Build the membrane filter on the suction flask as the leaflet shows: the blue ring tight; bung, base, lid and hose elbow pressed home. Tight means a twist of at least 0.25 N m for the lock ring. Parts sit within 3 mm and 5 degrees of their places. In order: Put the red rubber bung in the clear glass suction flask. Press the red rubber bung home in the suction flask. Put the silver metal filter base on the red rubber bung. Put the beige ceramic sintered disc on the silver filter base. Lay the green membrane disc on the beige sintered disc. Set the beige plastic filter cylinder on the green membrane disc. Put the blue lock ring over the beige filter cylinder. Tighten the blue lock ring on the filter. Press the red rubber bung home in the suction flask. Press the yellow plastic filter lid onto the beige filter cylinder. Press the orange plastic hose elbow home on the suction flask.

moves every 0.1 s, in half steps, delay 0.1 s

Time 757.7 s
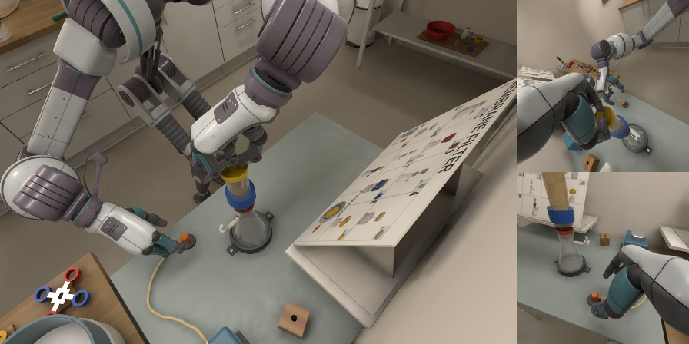C553 R437652322530591530571500429042t521515653i522601654m509554593e320657382 L481601331500600499594500534006t524462633i527429635m509444580e520562445

L500502500t500500501i500501500
L500500500t500501500i500499500
L500498500
Lt500501500i500498500
Lt500501500
Lt500505500i499495500m500500501
Lt500508501i498490500m500501506
Lt500509501i498487500m500502509
Lt501504500m500501509
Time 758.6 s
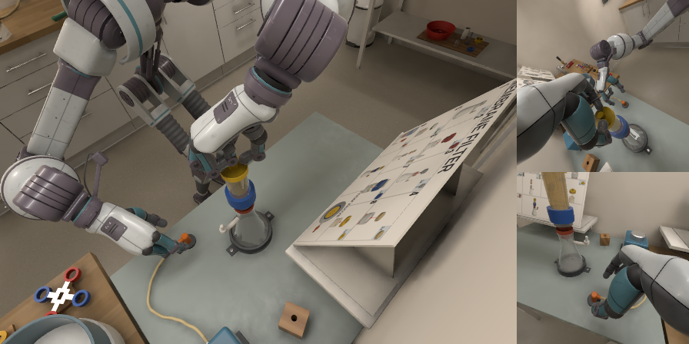C553 R437652322530591530571500429042t521515653i522601654m509554593e320657382 L481601331500600499594500534017t524469634i526420635m509445584e520562445

Lt501500499m500500506
Rt500504500i500496500 L501494498m500500504
R502502501499500502500t500507500i500493500 L501484498
R503502504495500504500t500510500i500495500 L501470498t500499500
R506502506494500506500t500504500i500496500 L500458500m500500501
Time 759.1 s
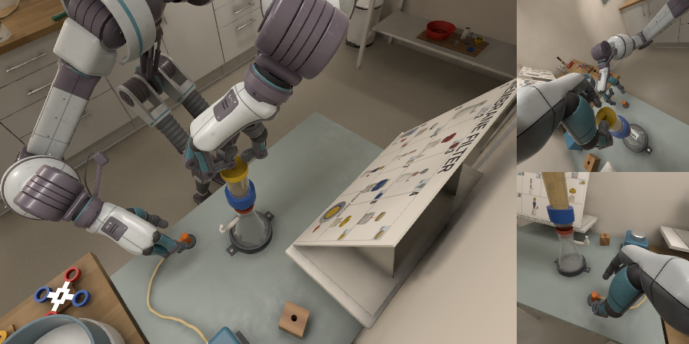C553 R437652322529591529571500429035t521520653i522596654m509554593e320657382 L481599330500600499594500534021t524471633i525413635m509446592e519562444

R507502508494500506500t500503500i500496500 L501448503e487466495
R507504508492500507500t500503500i500496500 L502442505
R507504508491500509500t500505500i500495500m500500499 L508446518
R508502507491500509500t500499500i500500501m499500500 L518454535
R510504507491500509500t500501500i500498500 L528474549500498500500
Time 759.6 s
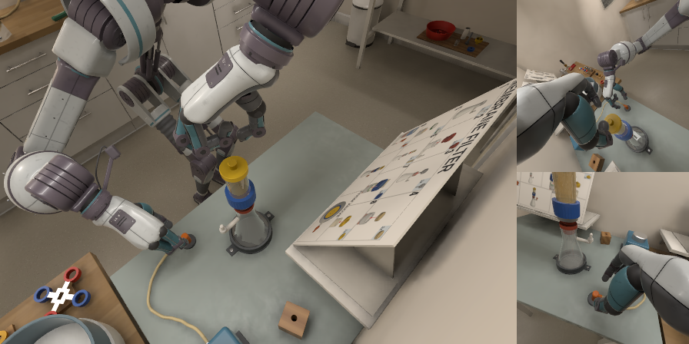C553 R438653324524594523571500429025t521526653i522590655m509554592e319655380 L482586332500600499594500534021t524470633i525413635m509446593e518555445

R510506507491500509500t500499500i500500499m500500501 L532494558502494501500e561490560
R509506509491500509500t500501500i500499500 L533510561502490501500
R505506507491500509500 L531514560502486501500
R505508507491500509500 L529516559502484501500e561504572
R504508505493500510500 L530514562502484501500
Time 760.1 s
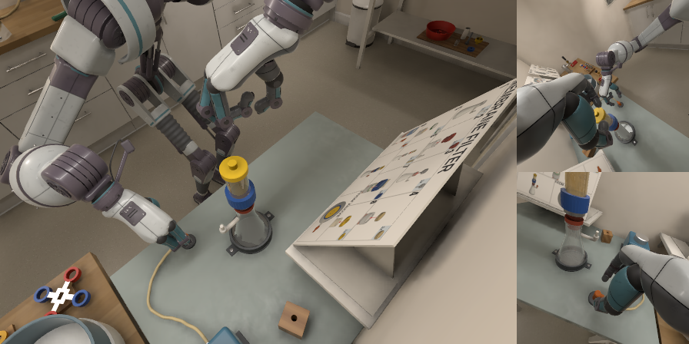C553 R440654325517597516571499429026t521526653i522590655m509554593e319652378 L490586347501600500591499541021t524470633i525413635m509446593e532553459

R504508505493500510500 L532514563500486500500e554496577
R505508503490500510500 L530510562499486502500
R505508503490500510500 L529510564499486502500
R504510505491500509500 L529514564502484501500e543502576
R504510502493500510500 L529514564502484501500
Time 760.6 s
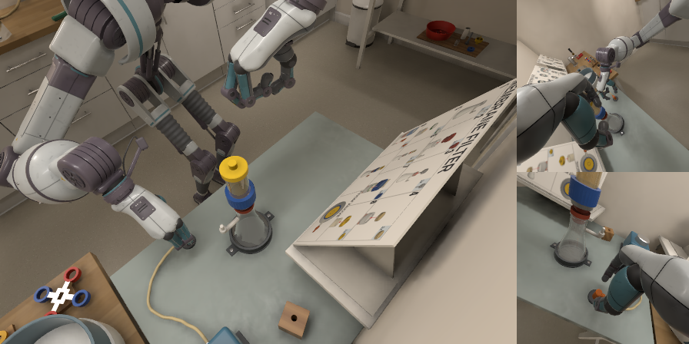C553 R441657326508599508571500429026t521526653i522590655m509554593e318649375 L497589363501600499585500553021t524470633i525413635m509446593e545553478

R502510501491500509500 L530516562502486501500e534496575
R502512501493500508500 L531520560502486501500
R501510503495500504500 L533514557500486500500
R501510503 L533514557500486500500e525500572
R499512502 L534514559500484500500
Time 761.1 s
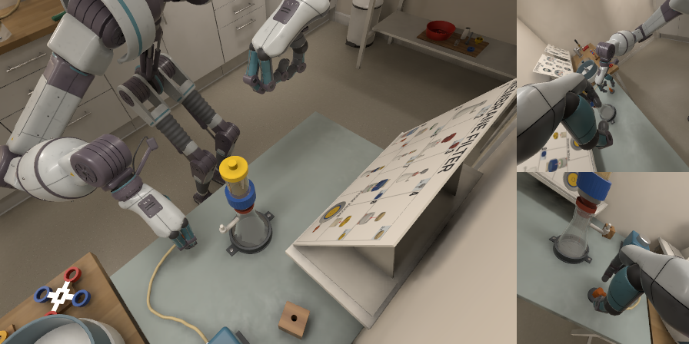C553 R441659326503600502571500429026t521526653i522590655m509554593e318646373 L505593378501600500577499563021t524470633i525413635m509446593e554553497

R499512502 L532512563502484501500
R500510500 L532510563501486503500e518500576
R502510501 L532514558502486501500
R502508501 L530514550500488500500
R500508500 L521512541500490500500
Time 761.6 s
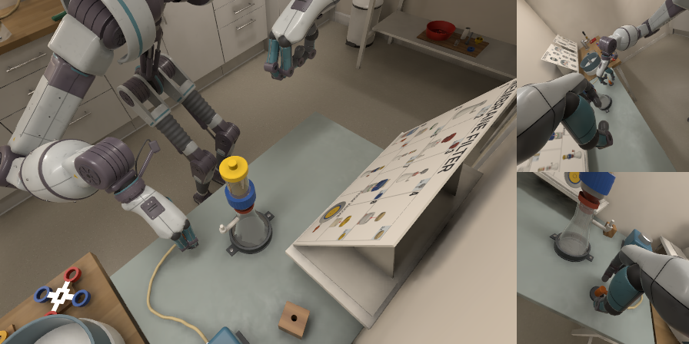C553 R441662327503600502571500429026t521526653i522590655m509554593e318647374 L513597393501600500568500573021t524470633i525413635m509446593e559552516

R500506500 L514508528500492500500
R500504500 L508504515
R500502500 L502502505
L499502502502500501500
hold
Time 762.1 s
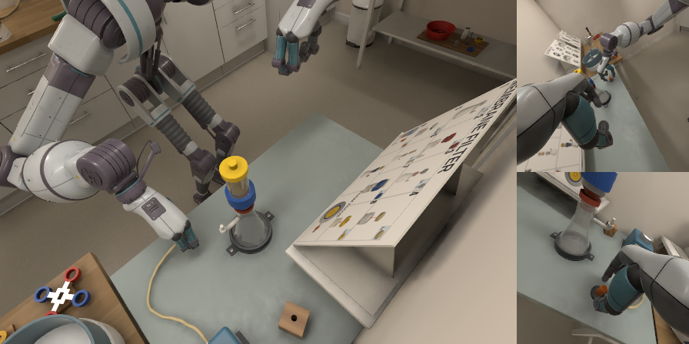C553 R441663327503600502571500429026t521526653i522590655m509554593e318648375 L515598398500600500565500576021t524470633i525413635m509446593e560554524

hold
R500500500t500502500i500497500
Rt500505500i501494500
Rt500508500i501491500
Rt500510500i501489500
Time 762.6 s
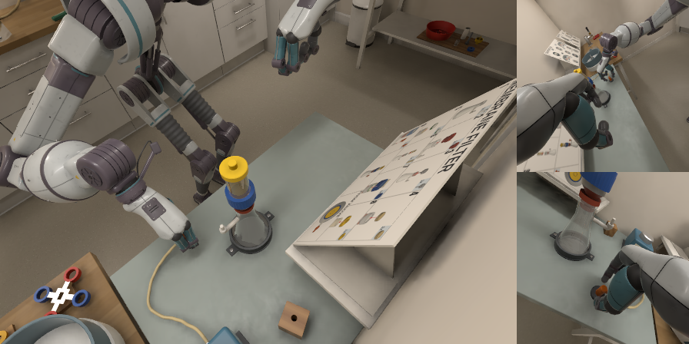C553 R441663327503600502571500429018t521531653i523584655m509554593e318648375 L515598398500600501565500576021t524470633i525413635m509446593e560554524

Rt500511500i501489500
Rt500510500i501494500
Rt500504500i501494500
Rt500501499i501495499
Rt501508497i502488496m500500497
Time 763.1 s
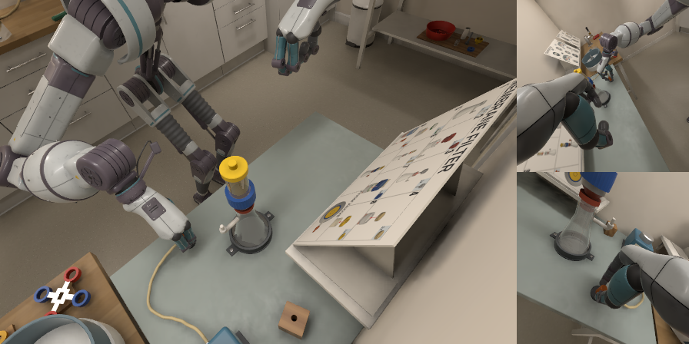C553 R441663327503600502571500429004t521540654i524575656m509554593e318648375 L515598398500600501565500576021t524470633i525413635m509446593e560554524

Rt502516495i503484494m500499496
Rt502518494i503484494m500499496
Rt502519494i502483494m500500496
Rm500500496
Rm500500496
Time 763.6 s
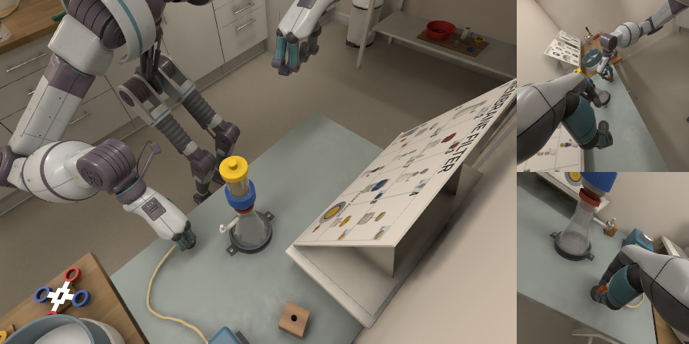C553 R441663327503600502571500429001t521541653i524572655m509554587e318648375 L515598398500600501565500576021t524470633i525413635m509446593e560554524

Rm500500496
hold
Rm500500496
hold
hold
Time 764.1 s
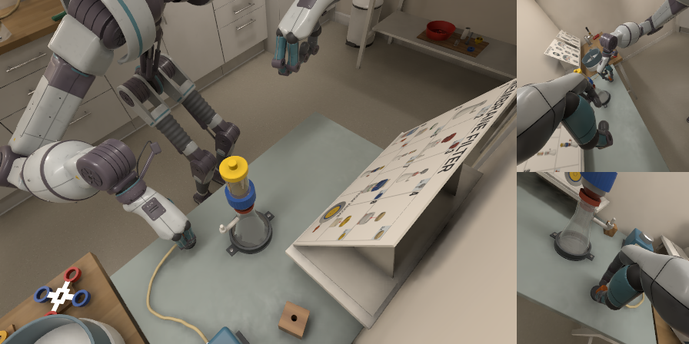C553 R441663327503600502571500429001t521541653i524572655m509554581e318648375 L515598398500600501565500576021t524470633i525413635m509446593e560554524

R500498500t503518495m500501498
R500492500
R500488500
R500486500
R500486500
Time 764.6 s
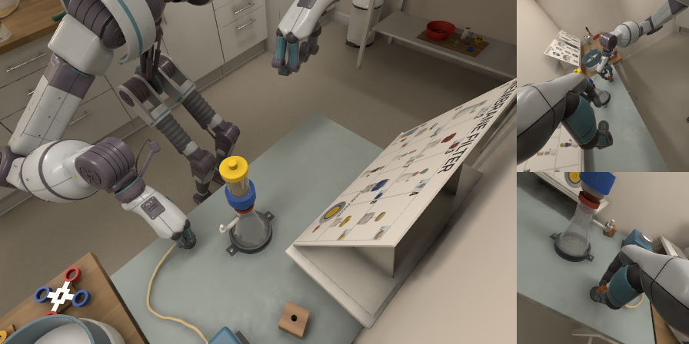C553 R441661327503600502571500429002t521541653i524572655m509555579e318647374 L515598398500600501565500576021t524470633i525413635m509446593e560554524

R500486500
R500486500
R501488498
R501488498
R500490500
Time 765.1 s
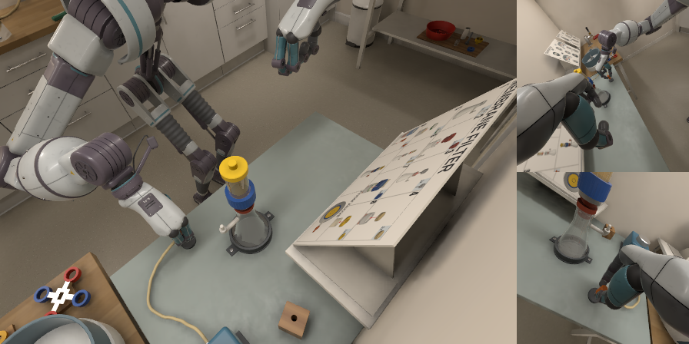C553 R441658326503600502571500429002t521541653i524572655m509555579e318646373 L515598398500600501565500576021t524470633i525413635m509446593e560554524

R500488500t504517495i503483494m500501499
R500488500
R500488500
R501488503
R501486503
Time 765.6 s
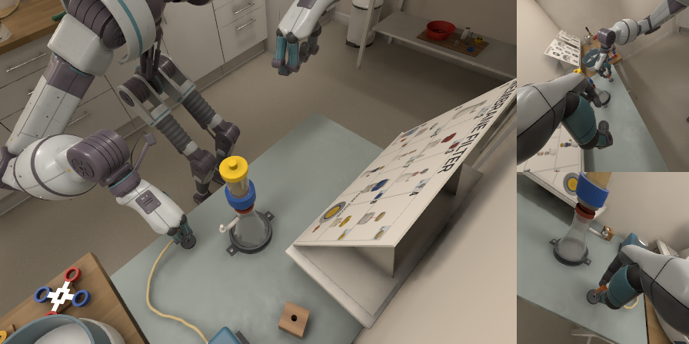C553 R441655327503600502571500429002t522541653i524572655m509556578e319645371 L515598398500600501565500576021t524470633i525413635m509446593e560554524

R500486500
R500490500
hold
hold
hold
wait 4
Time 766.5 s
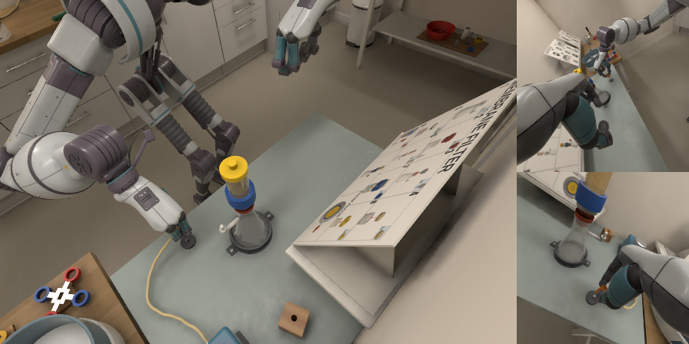C553 R441653327503600502571500429002t522541653i524572655m509556578e319644370 L515598398500600501565500576021t524470633i525413635m509446593e560554524

hold
hold
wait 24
Rt504517494
hold
hold
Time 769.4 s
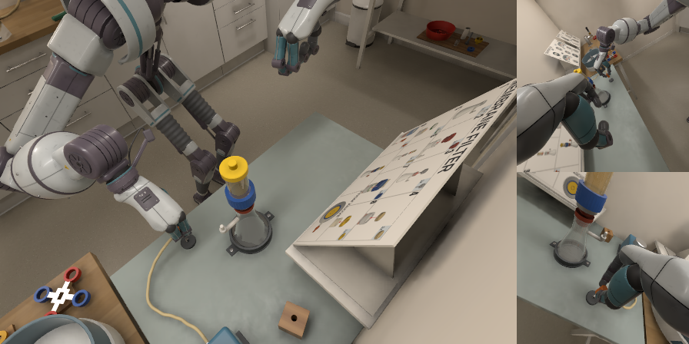C553 R441653327503600502571500429002t522542653i524572655m509556578e319644370 L515598398500600501565500576021t524470633i525413635m509446593e560554524

hold
hold
hold
hold
hold
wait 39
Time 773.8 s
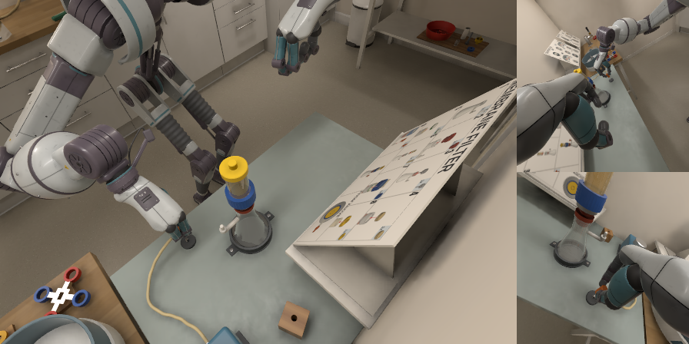C553 R441653327503600502571500429002t522542653i524572655m509556578e319644370 L515598398500600501565500576021t524470633i525413635m509446593e560554524

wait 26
Rt503516495i503482493
hold
hold
hold
hold
hold
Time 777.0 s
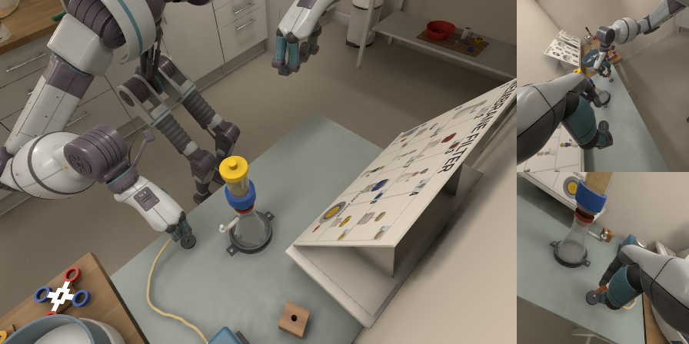C553 R441653327503600502571500429002t522541653i525572655m509556578e319644370 L515598398500600501565500576021t524470633i525413635m509446593e560554524

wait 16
R500492500
R503486499
R505476498
R508472498
R509462496500498500500
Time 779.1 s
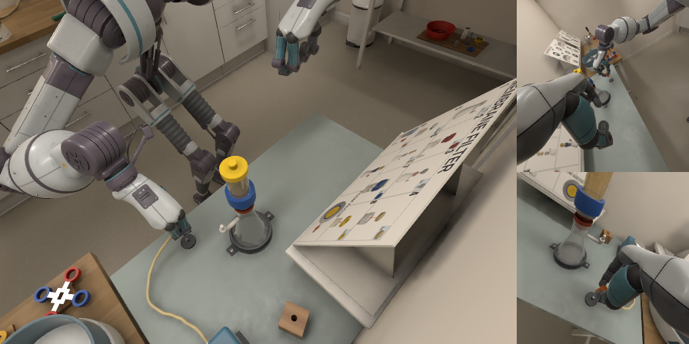C553 R442650327503600502571500429002t522541653i525572655m509556578e320643369 L515598398500600501565500576021t524470633i525413635m509446593e560554524

R510456494
R508454493
R508454493
R512454495
R515454497
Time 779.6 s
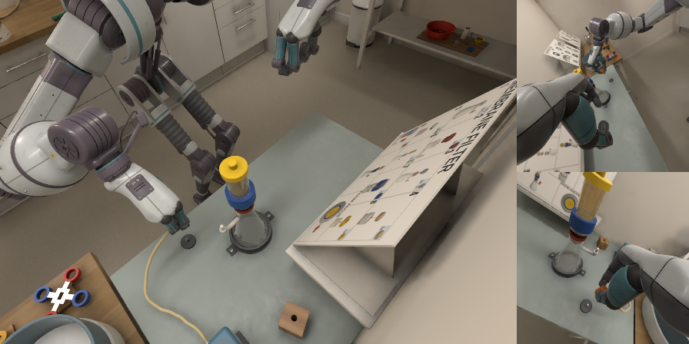C553 R444639325503600502571500430002t522541653i525572655m509556578e323638362 L515598398500600501565499576021t524470633i525413635m509446593e560554524

R518454496500498500500
R519456494
R521458491
R525462491
R531468489
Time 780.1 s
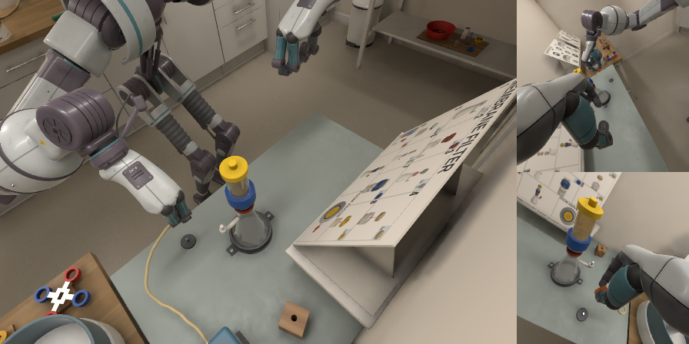C553 R450627324503600503572500431002t523541653i525572654m509556578e328626352 L515598398500600501565499576021t524470633i525413635m509446593e560554524

R535474489
R540482490
R541488491498498499500
R543496492
R542498489
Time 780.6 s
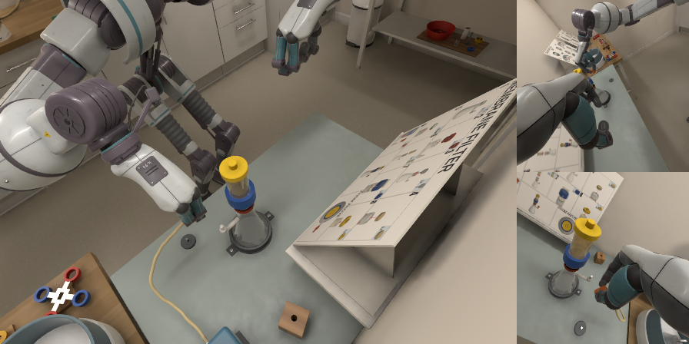C553 R458623321502600502572500431002t523541653i525572654m509556578e331614345 L515598398500600501565499576021t524470633i525413635m509446593e560554524

R542502489
R541504491
R540508494501498498500
R535510498
R522512501
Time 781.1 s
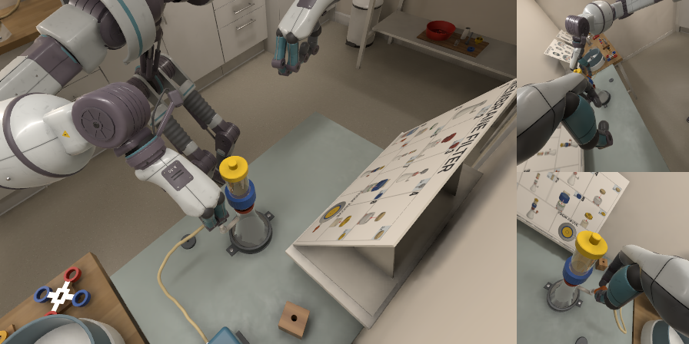C553 R469625319502600503573501432002t524541653i525571654m509556578e336594338 L515598398500600501565499576021t524470633i525413635m509446593e560554524

R513510505
R505508503t499510497i501491497
hold
R498500499500500500500t497495502i498508503m500499515
Rt498498501i499505502
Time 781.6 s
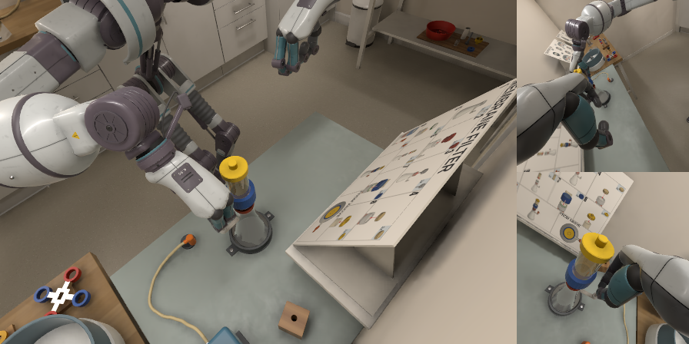C553 R471626320503600503573500432000t524548651i525564652m509556579e336591338 L515598398500600501565500576021t524470633i525413635m509446593e560554524

Rt499506499i500496499m500500507
Rt501515495i502486494m500500496
Rt501515495i502486494m500500496
Rt499494502i499508502
Rt499485504i499517505m500499508
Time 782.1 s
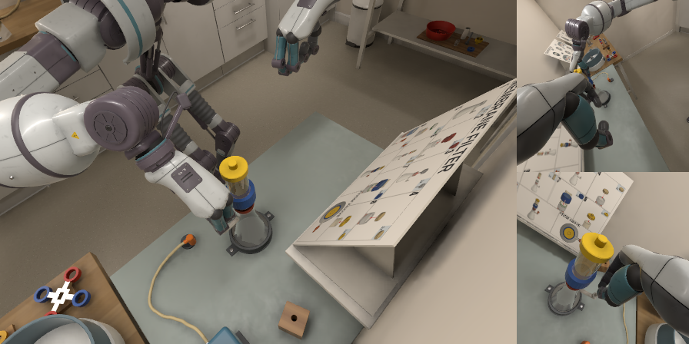C553 R471626320502600503573500432000t521549652i525566653m509554587e336592338 L515598398500600501565500576021t524470633i525413635m509446593e560554524

Rt500471505i499527505m498507534
Rt500455502i502545501m497535558
Rt501454497i502543497m500562553
Rt500467495i502529496m499564528
Ri503515496m499540507
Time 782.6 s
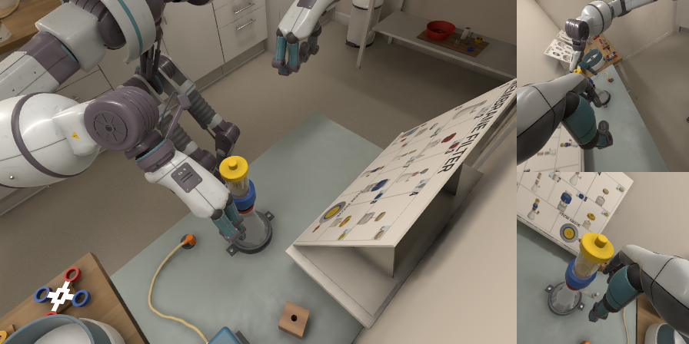C553 R471626320502600503573500432093t521497655i526620656m507601653e336592338 L515598398500600501565500576021t524470633i525413635m509446593e560554524

Ri503507498m499519500
hold
hold
R492500498t500501500i501494501m500497500
R484500496t500505501i500490501m500493500
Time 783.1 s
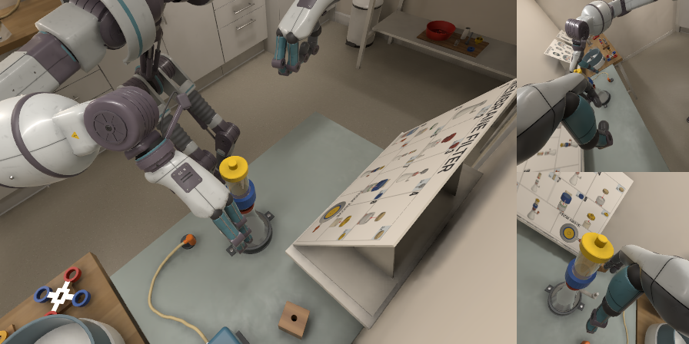C553 R471626319502600503573500432119t521487652i530628654m506629654e336593338 L515598398500600501565500576021t524470633i525413635m509446593e560554524

R472500494t500508501i500489501m500490500
R465498493t500510501i500490500m500490500
R458504493500496500500t500510500i500490500m500490500
R453512495500494500500t500510500i500490500m500490500
R451524503502490501500t500510500i500490500m500489500
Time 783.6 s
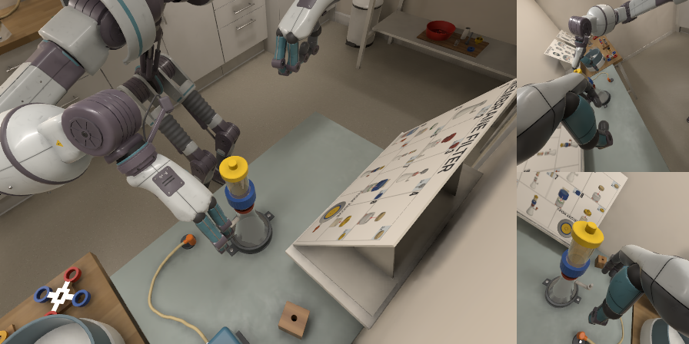C553 R463626318503600503574500433092t521501653i530611655m506615654e333607342 L515598398500600500565500576021t524470633i525413635m509446593e560554524

R454530509502486501500t500510500i500489500m500489500
R457536516502482501500t500511500i500489500m500489500
R461538518502482501500t500510500i500489500m500489500
R466542520502482501500t500510500i500489500m500489500
R471544521502484501500t500510500i500495500m500489500
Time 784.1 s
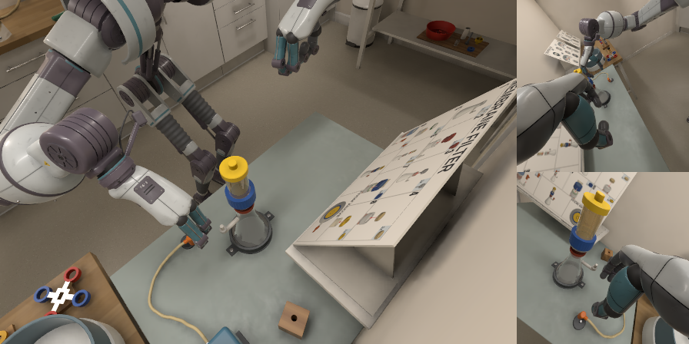C553 R451636322503600504583500444055t521518653i530592655m506595655e327631355 L515598398500600500565500576021t524470633i525413635m509446593e560554524

R472544521503484499500t500510500i500495500m500495500
R475544521503484499500t500508500m500495500
R479548518501482498500t500501500i500496500m500498500
R484552512500482500500t501506499i500493499m500495499
R491550509503488499500t500502500i501500500m500499500
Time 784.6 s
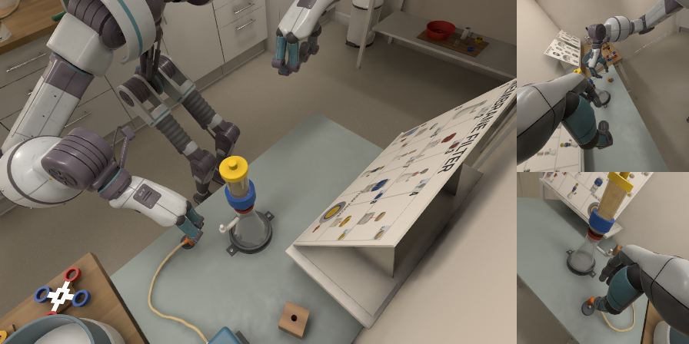C553 R445647326503600506590499457037t521528653i529584654m506587654e322642365 L515598398500600500565500576021t524470633i525413635m509446593e560554524

R494544506502494501500t500505500i500499500m500499500
R498534504t500499500i500503500m500501500
R502522501500498500500t500499500
Ri500502500
R500504500
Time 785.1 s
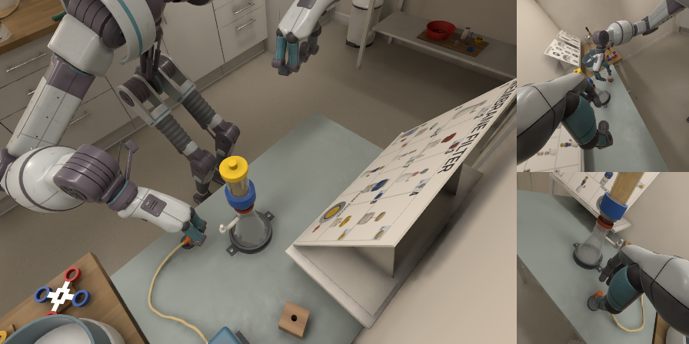C553 R445655327503600507592500460035t521530653i530586654m506586654e321645369 L515598398500600501565500576021t524470633i525413635m509446593e560554524

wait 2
R500502500
R500504500
R499506497
R499510497
R497512496
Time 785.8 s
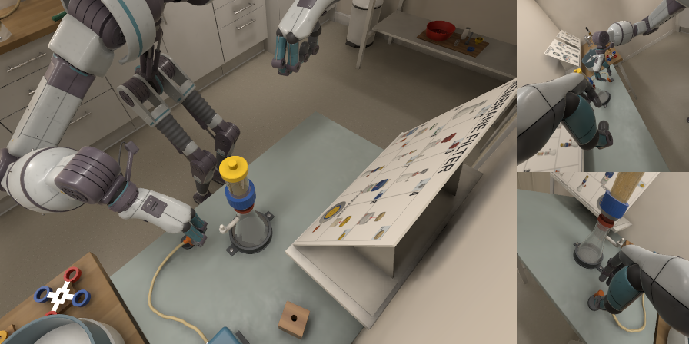C553 R445656327503600507592500460036t521530653i530586654m506586654e321645369 L515598398500600501565500576021t524470633i525413635m509446593e560554524

R498514499
R498514499
R500514500
R500514500
R500512500
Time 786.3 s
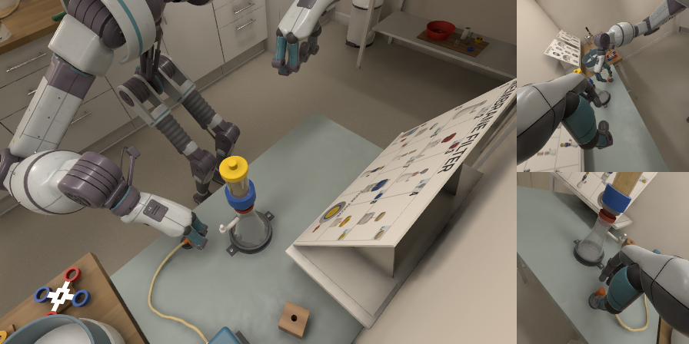C553 R445659327503600507592500460036t521530653i530586654m506586654e320647371 L515598398500600501565500576021t524470633i525413635m509446593e560554524

R498512499
R499512497
R499510497
R501508498
R500504500
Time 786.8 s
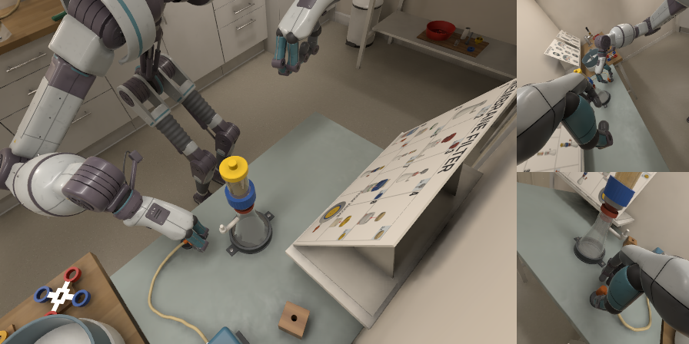C553 R444662326503600507592500460036t521530653i530586654m506586654e320647372 L515598398500600501565500576021t524470633i525413635m509446593e560554524

hold
R500500500
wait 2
R498500504t500502500i500498500m500498500
R497500505t500505500i500496500m500496500
Ri500496500
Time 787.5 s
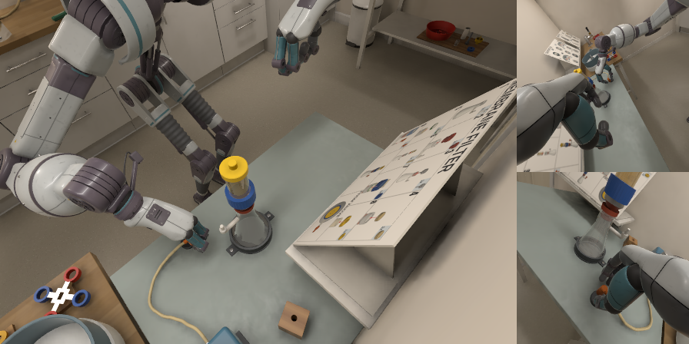C553 R444663327503600507592500460034t521531653i530585654m506585654e320648372 L515598398500600501565500576021t524470633i525413635m509446593e560554524

R499500502t500504500i500496500m500496500
Rt500504500i500496500m500496500
Ri500496500m500496500
Rt500504500i500496500m500496500
Rt500504500i500496500m500496500
